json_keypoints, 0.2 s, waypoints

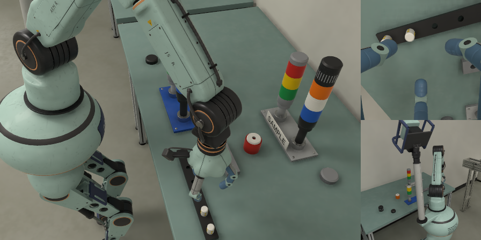R 304 -382 119, 0 1 -100, 70 71 0, 64, tips 0 -39 146, 35 20 147, -34 20 147. Base. Camera 133 -787 804, 17 66 -73, 97 -24 1
{"arm": {"points": [304.8, -382.6, 238.8, 275.0, -411.4, 118.7, 333.9, -351.9, 119.0], "thumb": [0.0, -39.4, 146.1], "index": [35.0, 20.1, 146.7], "middle": [-34.4, 20.0, 146.8]}, "base": [0.0, 0.0, 0.000]}

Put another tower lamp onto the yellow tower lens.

{"arm": {"points": [303.4, -397.9, 202.6, 273.7, -427.9, 82.7, 332.7, -368.3, 82.6], "thumb": [0.0, -39.9, 146.2], "index": [34.7, 19.9, 146.7], "middle": [-35.3, 20.8, 146.9]}, "base": [0.0, -0.1, 0.000]}
